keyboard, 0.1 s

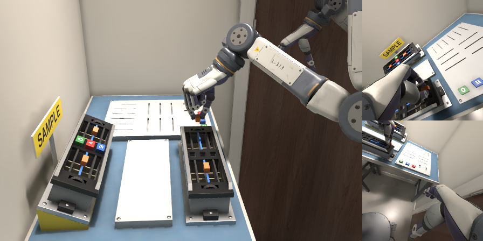R 360 333 1071, 9 98 -18, -97 13 20, 96, tips 15 -12 123, 21 106 124, 4 106 125, -13 107 122, -28 104 102. L 45 382 823, -1 100 0, 100 1 9, 1, tips 15 -35 124, 16 -56 126, 7 -45 62, -10 -43 55, -22 -42 51. Base. Camera 470, 0 44 90, 100 -1 0

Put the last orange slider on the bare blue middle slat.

L> d1 s18 e1 x1
